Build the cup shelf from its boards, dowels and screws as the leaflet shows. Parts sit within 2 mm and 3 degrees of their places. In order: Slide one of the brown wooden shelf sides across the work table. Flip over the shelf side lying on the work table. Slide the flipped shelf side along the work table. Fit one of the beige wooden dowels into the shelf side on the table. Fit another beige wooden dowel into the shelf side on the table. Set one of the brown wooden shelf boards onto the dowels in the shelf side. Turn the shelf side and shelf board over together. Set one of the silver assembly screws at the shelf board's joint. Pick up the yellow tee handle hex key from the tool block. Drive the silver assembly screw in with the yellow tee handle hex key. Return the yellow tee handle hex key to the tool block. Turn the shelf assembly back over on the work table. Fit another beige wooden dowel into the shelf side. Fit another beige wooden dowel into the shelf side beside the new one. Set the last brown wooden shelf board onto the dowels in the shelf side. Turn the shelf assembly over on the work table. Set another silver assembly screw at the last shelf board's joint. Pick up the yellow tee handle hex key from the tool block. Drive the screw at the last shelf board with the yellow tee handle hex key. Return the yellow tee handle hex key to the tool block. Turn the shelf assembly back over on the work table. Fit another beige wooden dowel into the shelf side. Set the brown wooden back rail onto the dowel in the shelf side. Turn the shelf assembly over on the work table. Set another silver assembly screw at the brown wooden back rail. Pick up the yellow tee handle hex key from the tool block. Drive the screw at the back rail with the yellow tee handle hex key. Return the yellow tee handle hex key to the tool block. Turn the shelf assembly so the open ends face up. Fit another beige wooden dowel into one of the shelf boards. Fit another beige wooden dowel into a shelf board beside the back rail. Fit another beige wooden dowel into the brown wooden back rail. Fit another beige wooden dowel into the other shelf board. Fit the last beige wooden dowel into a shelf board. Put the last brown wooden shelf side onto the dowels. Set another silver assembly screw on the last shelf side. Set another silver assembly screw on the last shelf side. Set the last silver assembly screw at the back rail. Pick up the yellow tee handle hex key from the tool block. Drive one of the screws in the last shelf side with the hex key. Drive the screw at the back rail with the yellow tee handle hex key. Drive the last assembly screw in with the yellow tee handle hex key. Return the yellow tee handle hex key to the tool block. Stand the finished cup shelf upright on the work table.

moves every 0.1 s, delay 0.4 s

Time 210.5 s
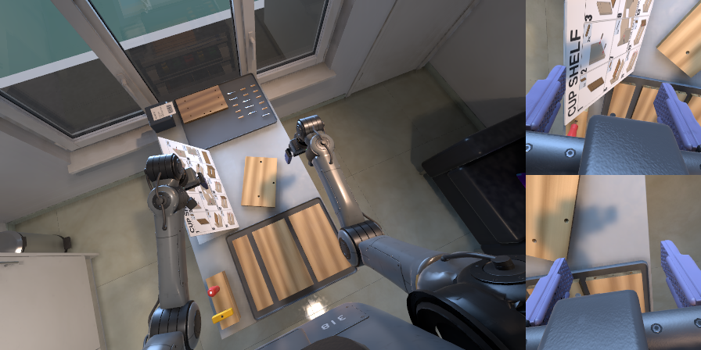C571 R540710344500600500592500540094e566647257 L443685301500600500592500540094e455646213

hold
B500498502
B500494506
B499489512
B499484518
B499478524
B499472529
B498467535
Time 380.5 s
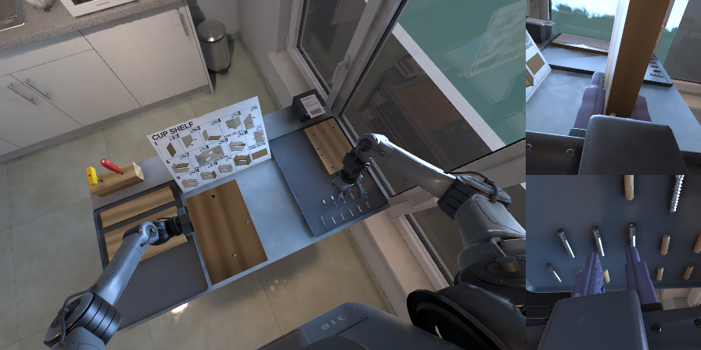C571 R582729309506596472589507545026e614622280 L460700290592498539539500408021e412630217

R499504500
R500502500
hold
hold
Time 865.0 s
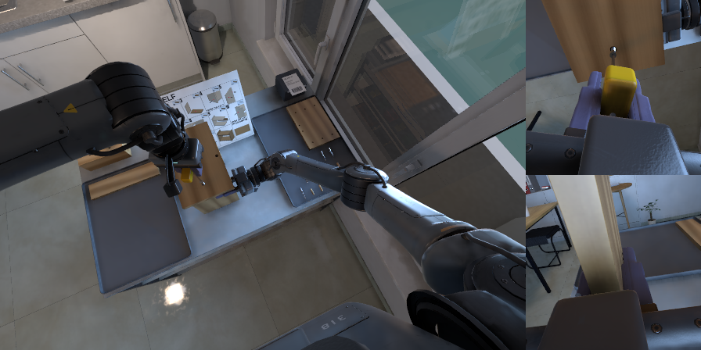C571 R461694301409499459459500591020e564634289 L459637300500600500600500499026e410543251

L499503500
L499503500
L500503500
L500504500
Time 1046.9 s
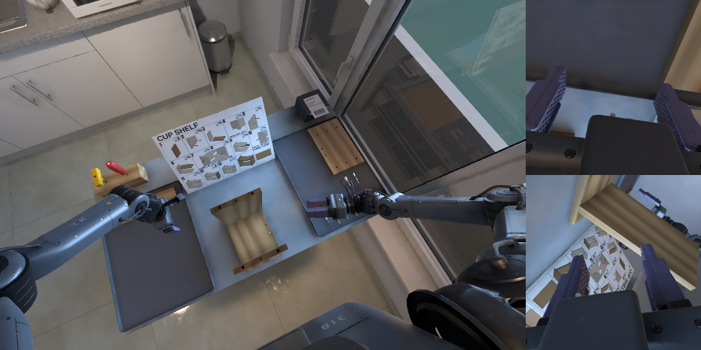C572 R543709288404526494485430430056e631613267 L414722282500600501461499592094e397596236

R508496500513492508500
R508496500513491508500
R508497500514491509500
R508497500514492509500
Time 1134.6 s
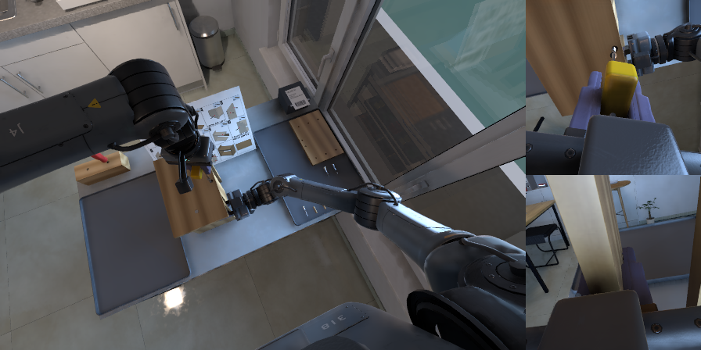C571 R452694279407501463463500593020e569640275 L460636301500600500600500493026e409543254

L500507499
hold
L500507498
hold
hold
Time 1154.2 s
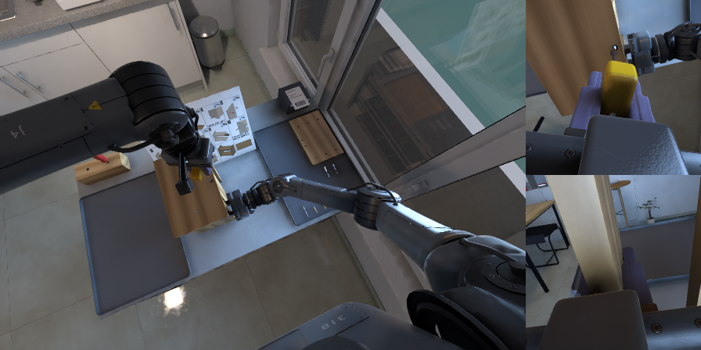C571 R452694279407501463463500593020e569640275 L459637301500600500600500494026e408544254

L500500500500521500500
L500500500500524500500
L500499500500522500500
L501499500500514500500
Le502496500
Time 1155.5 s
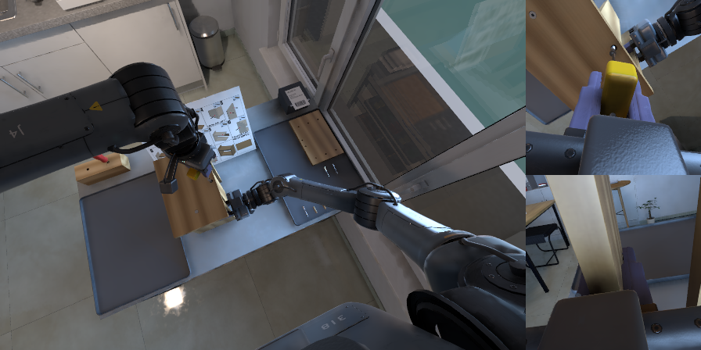C571 R452694279407501463463500593020e569640275 L460637301500600500593500463026e409542254

hold
hold
L500500499
L500501499500499500500
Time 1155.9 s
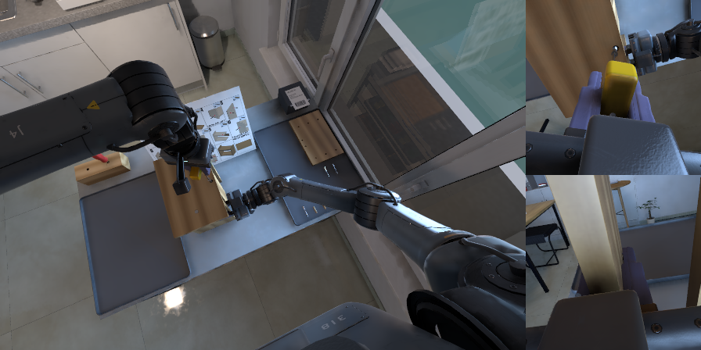C571 R452694279407501463463500593020e569640275 L459637301500600500600500491026e408545254

L500502499
L500502499
L500503500
L500503500
L500504500
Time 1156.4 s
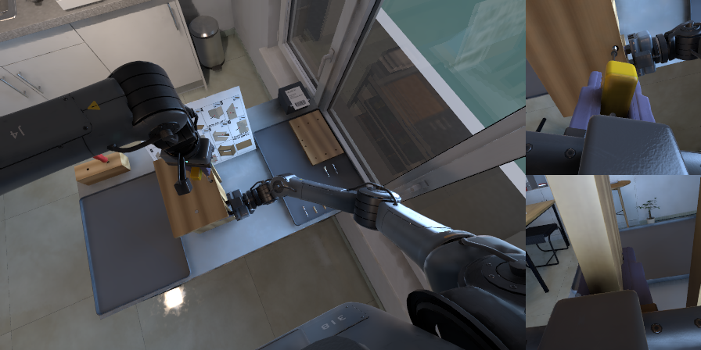C571 R452694279407501463463500593020e569640275 L459637301500600500600500492026e408545254

L500504499
hold
hold
L500504499
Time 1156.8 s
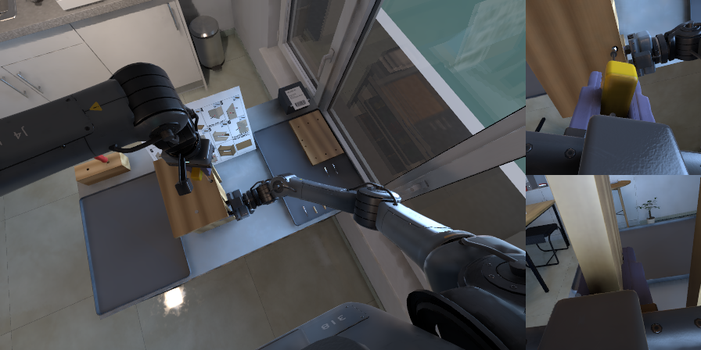C571 R452694279407501463463500593020e569640275 L459638301500600500600500492026e408545254

L500506499500503500500e502499501
L500507499500522500500
L499507499500543500500
L499507499500553500500e505491500
L500507499500555500500
L500507499501555500500
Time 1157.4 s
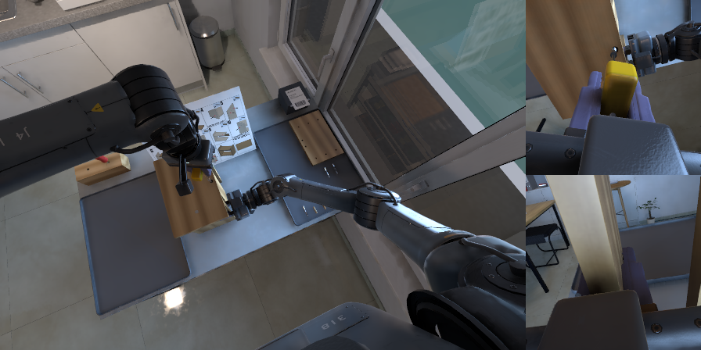C571 R452694279407501463463500593020e569640275 L459638301500600500600500490026e408545254

L500508499501553500500e507490500
L500508499500541500500
L500507499500527500500
L500507499501521500500
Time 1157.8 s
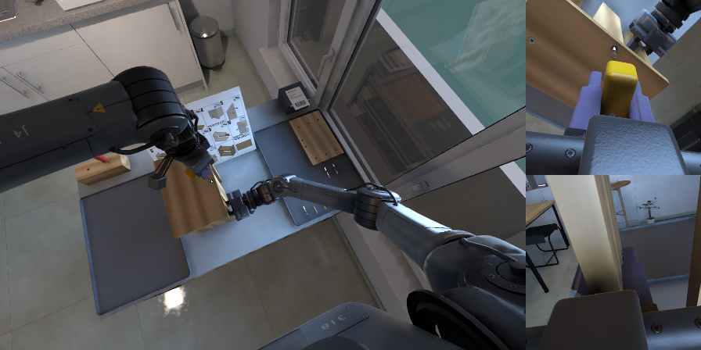C571 R452694279407501463463500593020e569640275 L459639301500600499569499428026e410541254

L501507499501520500500
L501507499501520501500
L501507499501523500500
L500507499500535500500e507493501
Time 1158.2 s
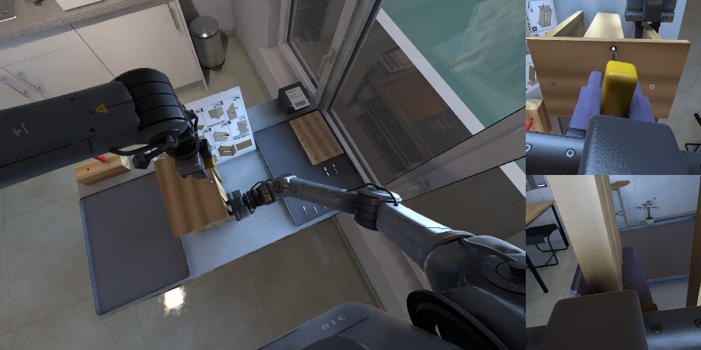C571 R452694279407501464464500593020e569640275 L459638302501600499518499402026e412536253

L501508500500548500500
L501508500501554500500
L501508499501555500500e512489500
L502508499501556500500
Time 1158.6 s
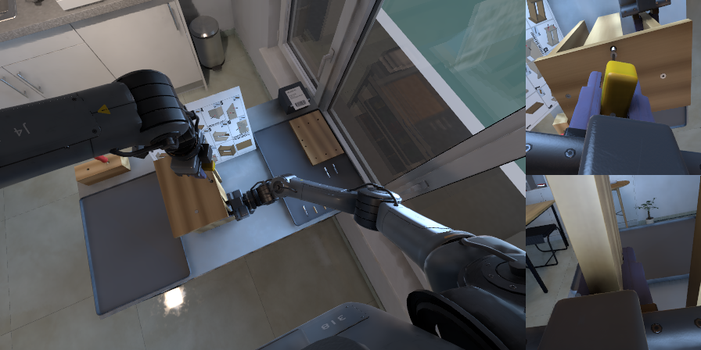C571 R452694279407501464464500593020e569640275 L459638302500600500488500401026e413535253

L502507499501556500500e505498501
L502507498501556500500e498505502
L502507498500555500500
L501507498500555499500e500502502
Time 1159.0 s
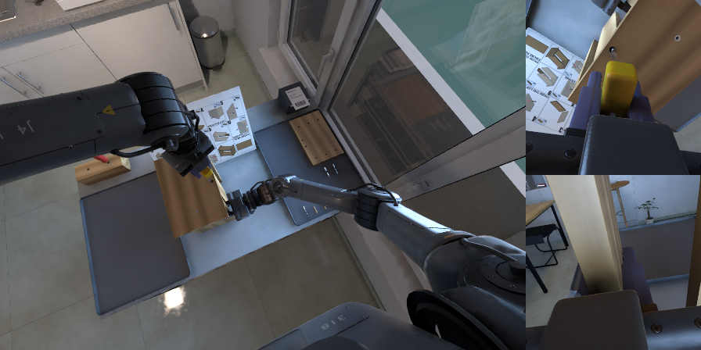C571 R452694279407501464464500593020e569641274 L459639302500600499424499435026e418529253

L501507497500556499500e499503501
L501507497500556500500e500503501
L502507497500556500500e502502502
L501507497500556500500e499504502
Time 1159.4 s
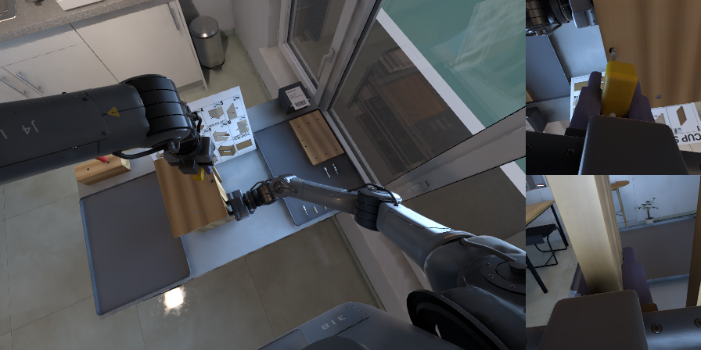C571 R452694279407501464464500593020e569641274 L460639302499600500401499511026e420527253

L501508497500555500500e500504502
L501508497499555500500e499504502
L500508497499556500500
L500508497500556500500e500503501
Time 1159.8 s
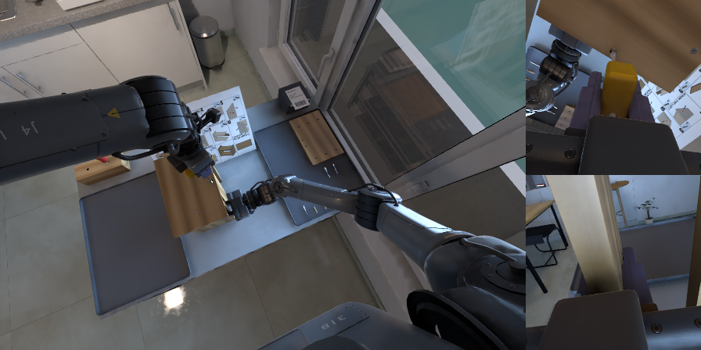C571 R452694279407501464464500593020e569640274 L460639302499600500440499580026e420527253

L500507497500552500500
L500507498500533500500
L500507498500513500500
hold
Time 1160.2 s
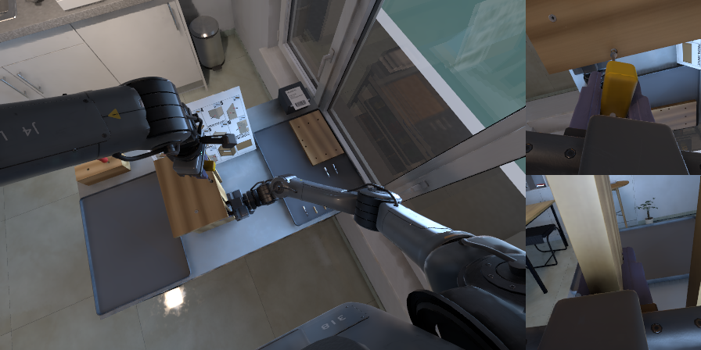C571 R452694279407501464464500593020e569641274 L460639301500600500517500599026e420527253

hold
L500504498500501500500
L500500498500499500500
L500497498
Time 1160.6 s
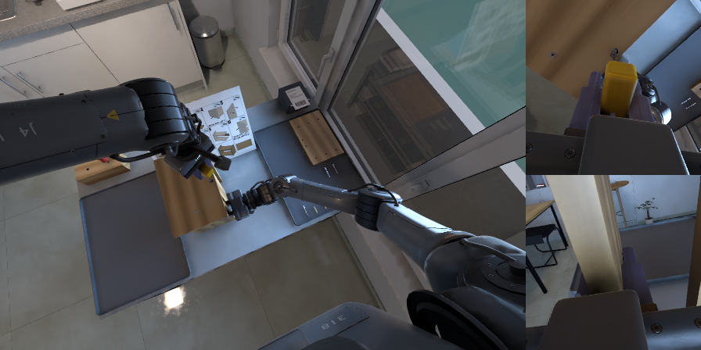C571 R452694279407501464464500593020e570641274 L460639301500600501560499580026e421525252

L500494499499497500500
L501496500499478500500
L501499501499457500500
L501500501500448500500
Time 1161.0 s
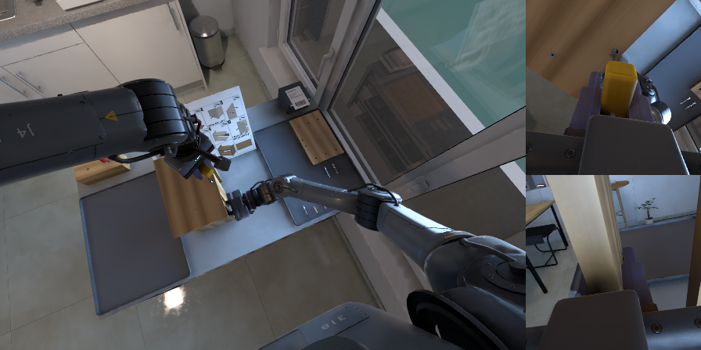C571 R452694279407501464464500593020e569641275 L460638301500600501560499580026e420525252

L501500501500447500500
L500500501500448500500
L500500501500448500500
L499500501500447501500e494511502
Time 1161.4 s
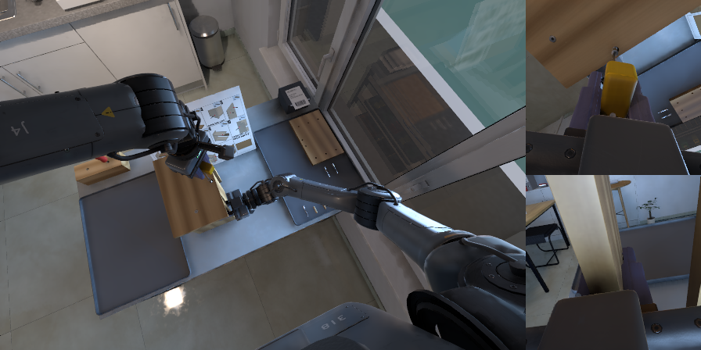C571 R452694279407501463463500593020e569640275 L460637301500600500530500596026e418527252

L499501501500447501500
L500501500500447500500
L500501500500447500500
L499500500500448500500e494510501
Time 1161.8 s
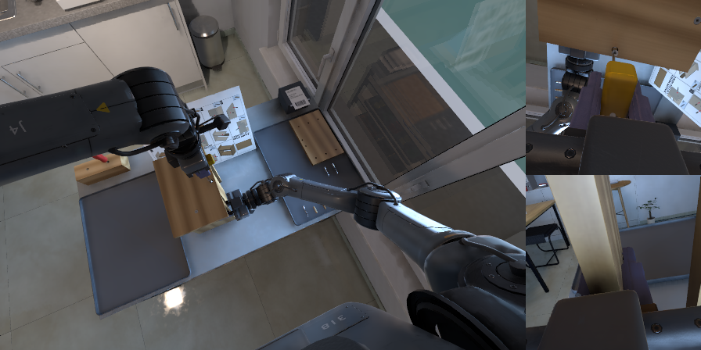C571 R452694279407501463463500593020e569640275 L460637302500600500451500587026e414534253

L499500500500448500500
L499500499500447500500e496508500
L500500499500447500500e500500500
L500500500500447500500
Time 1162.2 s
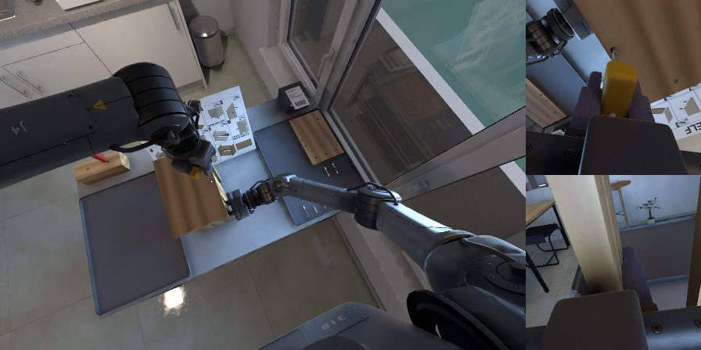C571 R452694279407501463463500593020e569640275 L460637302500600500403500523026e411539254

L499500500500447500500e500499500
L499501498500447500500e500498499
L500500499500448500500e500498499
L500501499500447500500e500500500
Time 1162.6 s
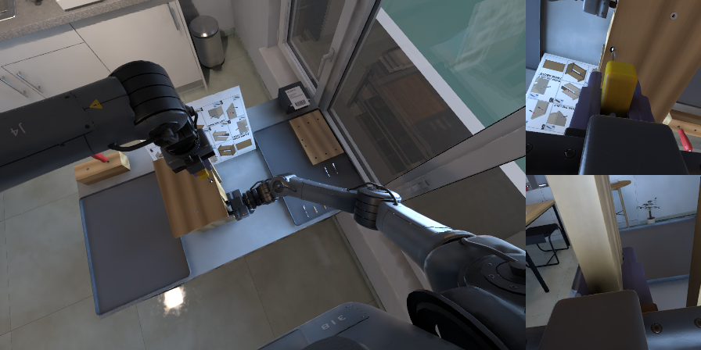C571 R452694279407501463463500593020e569640275 L459637302500600500416500445026e409542254

L500500499500447500500e499501500
L500500498500447500500e500499499
L500500498499447500500
L500499499500448500500e500498500
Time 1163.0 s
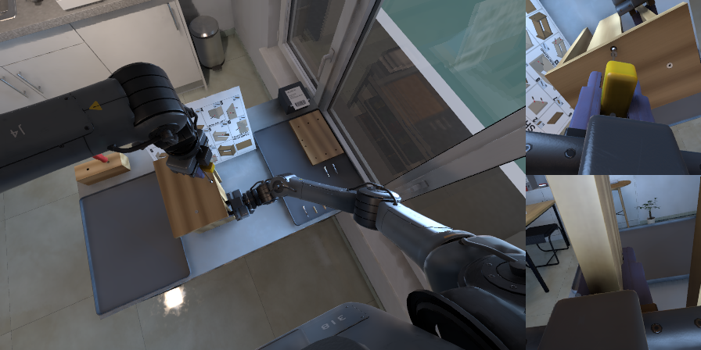C571 R452694279407501463463500593020e569640275 L459637302500600500482500402026e409542254

L500500499500448500500e500497499
L501500499500447500500
L501500499500450499500e499501500
L500499500500470500500
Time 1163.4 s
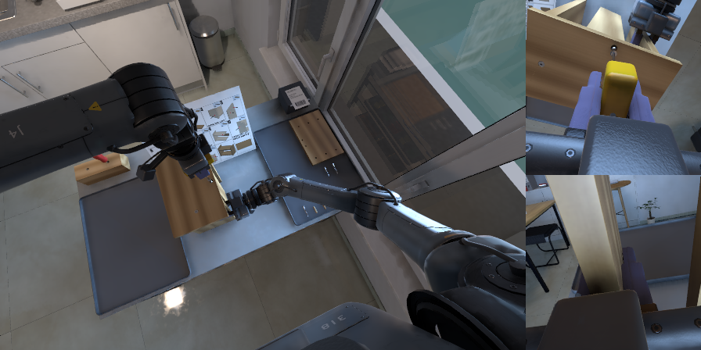C571 R452694279407501463463500593020e569640275 L459637301500600500560500420026e409543254

L500500499500490500500
hold
hold
L500500501500499500500e502497500
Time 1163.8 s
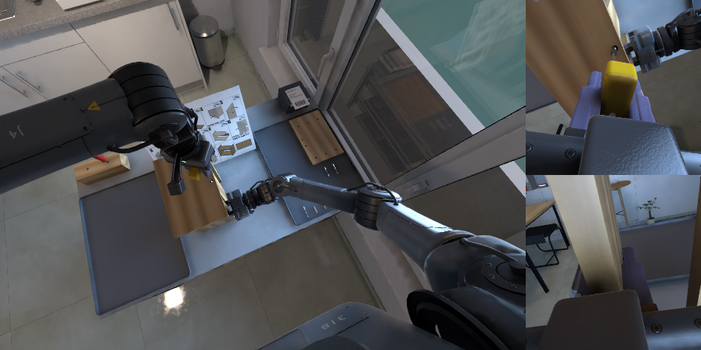C571 R452694279407501463463500593020e569640275 L459637301500600500599500486026e408543254

L500500501500498500500
L500501500
L500502500
L500503500
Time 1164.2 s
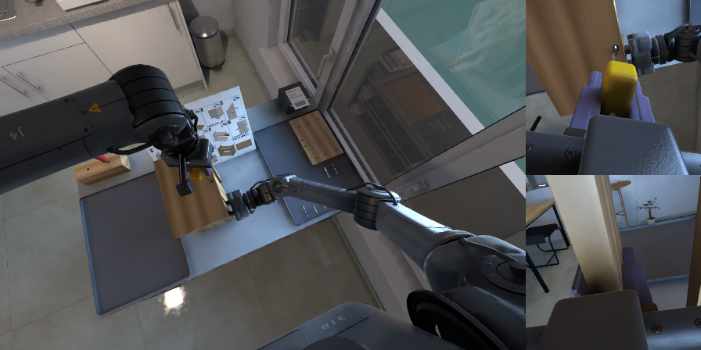C571 R452694279407501463463500593020e569640275 L459638301500600500600500495026e408543254

L501503500
L501503499
L500504499
hold
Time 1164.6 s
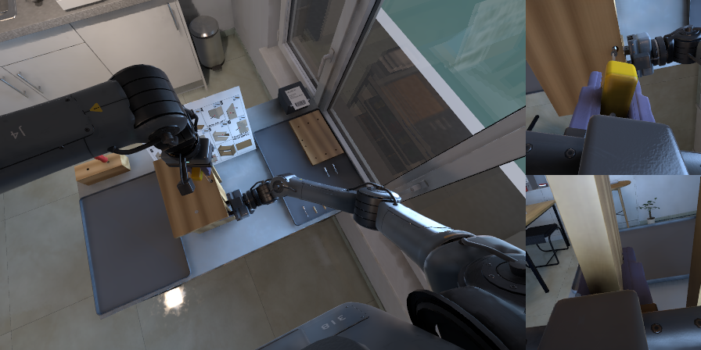C571 R452694279407501463463500593020e569640275 L459638301500600500600500497026e409542254

hold
L500504500
L500506500500503500500
L500506499500521500500
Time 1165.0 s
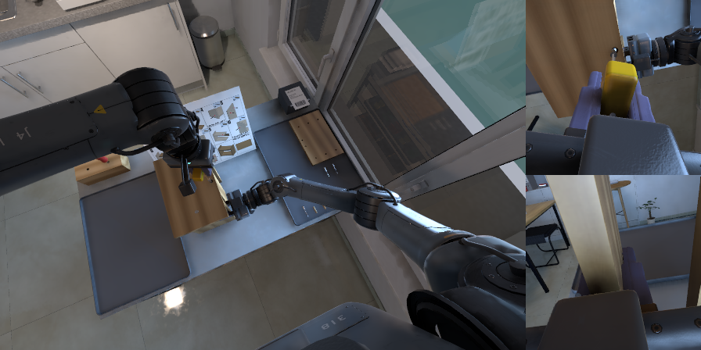C571 R452694279407501463463500593020e569640275 L459639301500600500600500497026e409543254

L499507499501540500500e504493500
L499507500501549500500
L499507500501552500500
L499507500501553500500e508490500
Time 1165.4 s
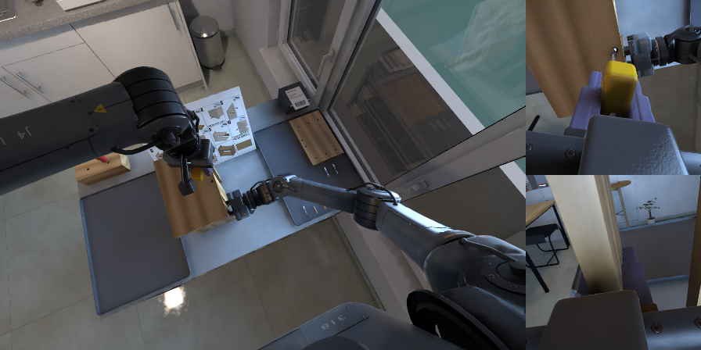C571 R452694279407501463463500593020e569640275 L459639301500600500600500495026e409543254

L500507500501550501500
L500507500501538501500
L500507500501526500500
L500507500501521500500
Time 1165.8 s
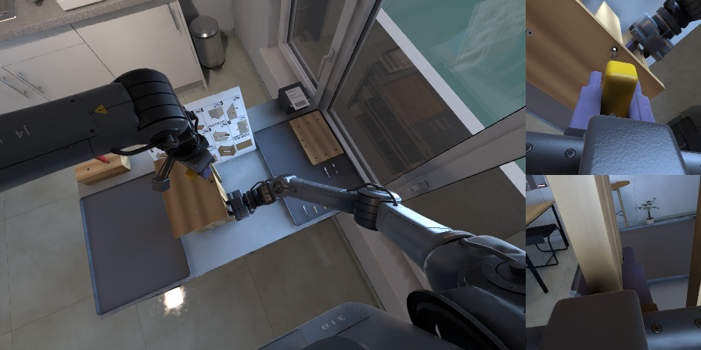C571 R452694279407501464464500593020e569640275 L459639301501600499576499435026e411539254

L500507500501519500500
L500507500501519500500
L500507500502521501500e505495501
L500507500502533501500
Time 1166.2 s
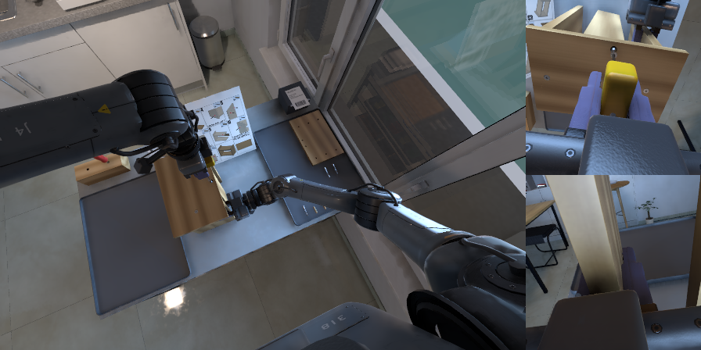C571 R452694279407501464464500593020e569641274 L459639302501600499530499405026e413535253

L500507500501546500500
L501507500501552500500e512490500
L501507500502553500500e509494501
L501507500502553500500e504499502
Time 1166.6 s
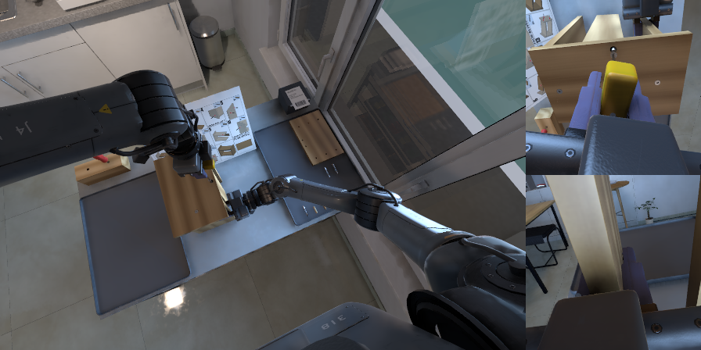C571 R452694279407501464464500593020e569640274 L459639302501600499504499400026e415533253

L501507500501552500500e501503503
L502507500501552500500
L502507499502553500500e501503502
L502507499502553500500
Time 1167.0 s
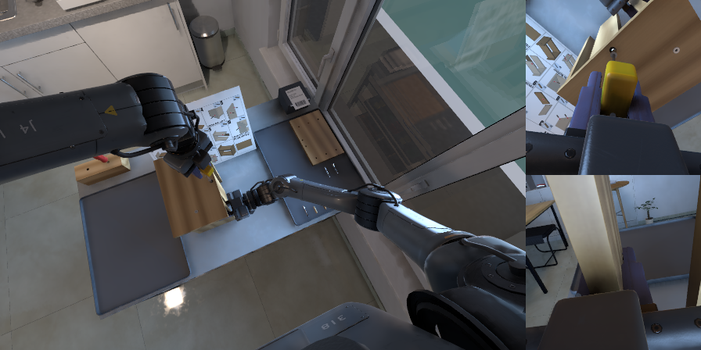C571 R452694279407501464464500593020e569641274 L459639302500600499438499422026e419528253

L501507499501553500500e500504501
L501507499501553500500
L501507499501553499500e497505502
L501507499501553500500
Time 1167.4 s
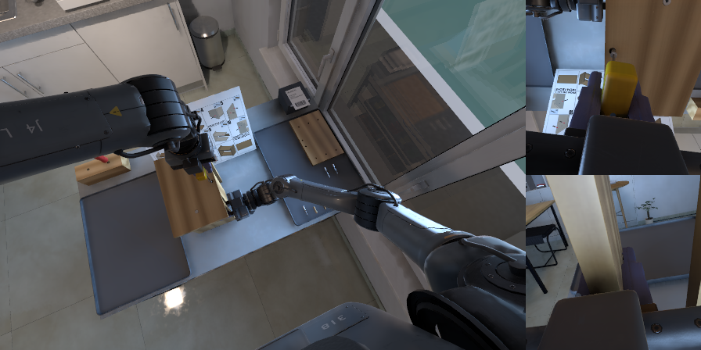C571 R452694279407501464464500593020e569641274 L460639302500600499401499487026e420528253

L501507498501552500500e499504502
L501507498501553500500
L501507498500553499500e499505501
L501507499500553500500
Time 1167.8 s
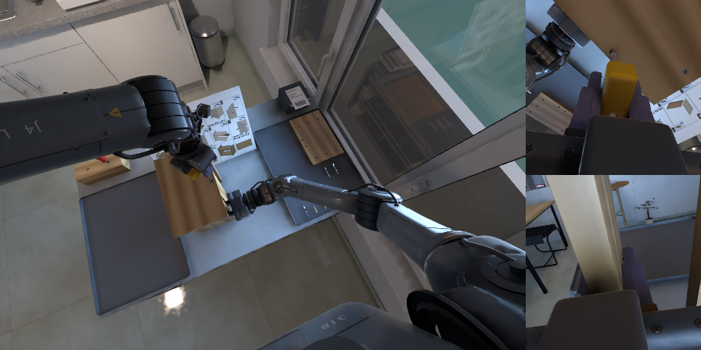C571 R452694279407501464464500593020e569640274 L460639302500600500420500560026e420528253

L500507498501553500500e498504502
L500507498501553500500
L499507498500549500500
L500507498500531500500
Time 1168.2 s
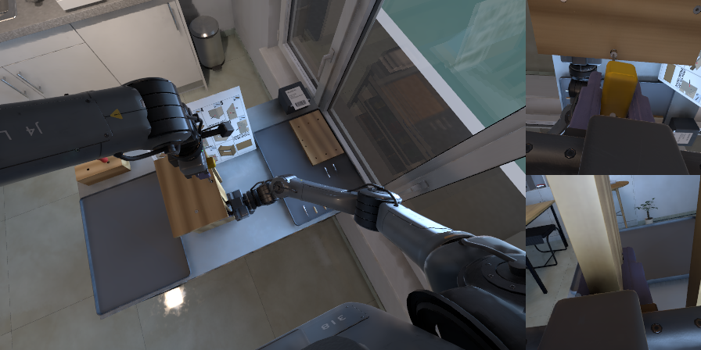C571 R452694279407501464464500593020e569641274 L460639302500600500484500599026e420528253

L500507498501513500500
hold
hold
L500504499500501500500
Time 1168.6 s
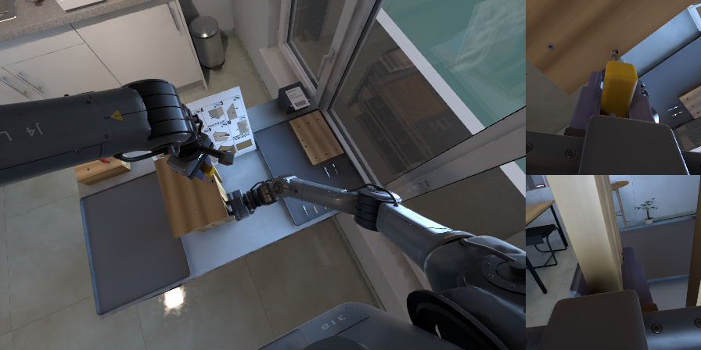C571 R452694279407501464464500593020e569641274 L460640301500600500555500584026e421526253

L500501499500499500500
L500497499
L500494500500496500500
L501495500500477500500
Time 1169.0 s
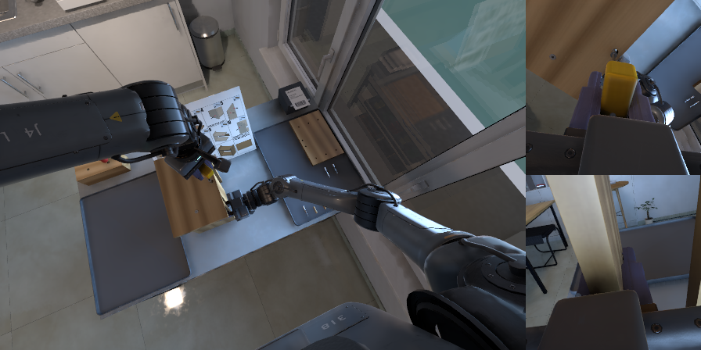C571 R452694279407501464464500593020e569641274 L460640301500600500562500578026e421525253

L501499500500457500500
L501500501500449500500
L501500501500448500500
L500500501500447500500
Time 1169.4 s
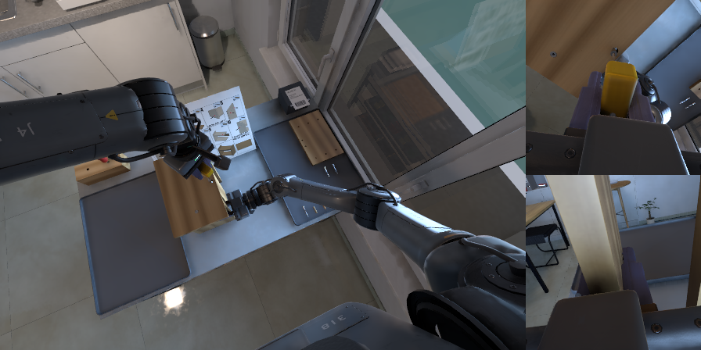C571 R452694279407501463463500593020e569640275 L460638301500600501555499583026e421525252

L500501501500447500500
L500501501500448500500
L500500500500448500500e494511501
L500500500500447500500
